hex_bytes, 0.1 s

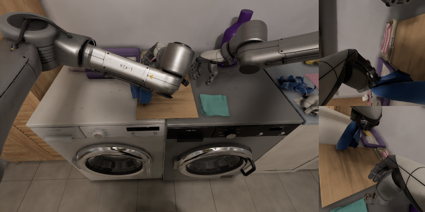R 176 412 505, 0 100 0, -68 0 73, 40, tips 14 23 134, 25 79 135, 7 79 135, -11 79 132. L -46 362 531, -66 68 32, -28 17 -95, 0, tips 18 -47 132, 25 -61 135, 6 -58 134, -11 -54 131. Base. Head 0 49. Camera 549, 0 76 66, 100 0 0

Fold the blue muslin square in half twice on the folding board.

8008008008008008009CD800800800800800800800800800800800800800800800800800800FFF800800800800800800800800800800800800800800800800800
